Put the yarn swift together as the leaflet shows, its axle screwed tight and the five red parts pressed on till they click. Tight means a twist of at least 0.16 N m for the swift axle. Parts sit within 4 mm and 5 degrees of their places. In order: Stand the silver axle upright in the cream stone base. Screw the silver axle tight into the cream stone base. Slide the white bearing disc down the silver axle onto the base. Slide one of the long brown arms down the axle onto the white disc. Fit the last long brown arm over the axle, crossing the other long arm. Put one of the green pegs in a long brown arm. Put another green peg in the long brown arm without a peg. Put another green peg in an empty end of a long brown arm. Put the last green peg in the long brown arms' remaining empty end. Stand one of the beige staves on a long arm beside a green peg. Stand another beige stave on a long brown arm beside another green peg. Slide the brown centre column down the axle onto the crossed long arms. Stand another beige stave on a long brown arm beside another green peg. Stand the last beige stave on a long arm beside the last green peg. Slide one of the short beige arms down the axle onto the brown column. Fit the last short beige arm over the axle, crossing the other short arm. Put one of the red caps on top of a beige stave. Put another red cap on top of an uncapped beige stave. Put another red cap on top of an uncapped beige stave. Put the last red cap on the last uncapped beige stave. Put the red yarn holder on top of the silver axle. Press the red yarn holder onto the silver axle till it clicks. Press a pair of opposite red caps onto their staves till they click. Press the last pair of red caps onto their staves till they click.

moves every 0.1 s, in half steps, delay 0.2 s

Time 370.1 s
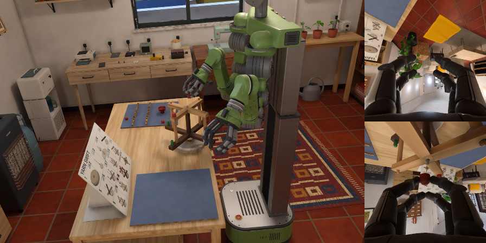C530 R500674629438567460553498415017t518484646i518516646m482507643r482493643e561703682 L518661482448569451568500427037t518526646i518474647m482474646r482526646e567677563

R569510429498440499500
R546532449498454499500
R524548473498470499500
R510552490498484499500
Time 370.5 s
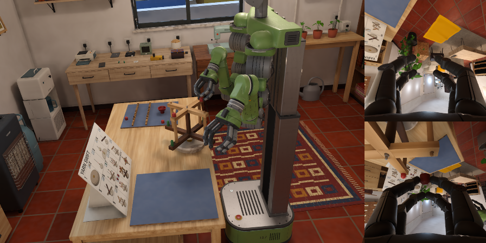C530 R515676612460567438583498444017t518484646i518516646m482507643r482493643e561704680 L518661482448569451568500427037t518526646i518474647m482474646r482526646e567677563

R504544501
R502528504
hold
hold
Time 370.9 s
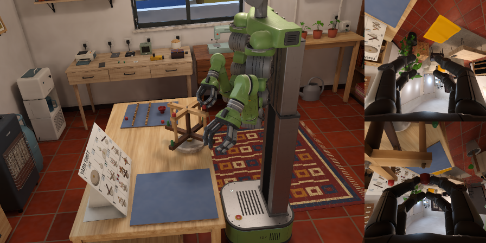C530 R516683611463567436586498448017t518484646i518516646m482507643r482493643e564709685 L518661482448569451568500427037t518526646i518474647m482474646r482526646e567677563

hold
hold
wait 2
R500502507
hold
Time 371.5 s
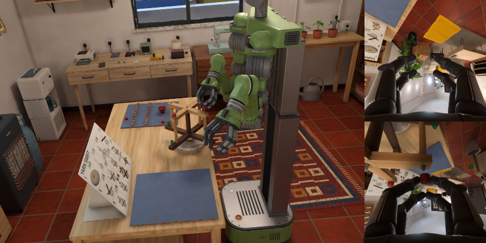C530 R516683611463567436586498448017t518484646i518516646m482507643r482493643e564709685 L518661482448569451568500427037t518526646i518474647m482474646r482526646e567677563

R499502504
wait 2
R499508504502500501500
R498514503
R498518503
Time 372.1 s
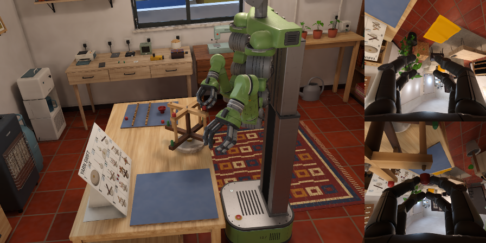C530 R515684611463567436586498448017t518484646i518516646m482507643r482493643e564709685 L518661482448569451568500427037t518526646i518474647m482474646r482526646e567677563

R499518504499500502500
R501518506
R502518504
Re498496489
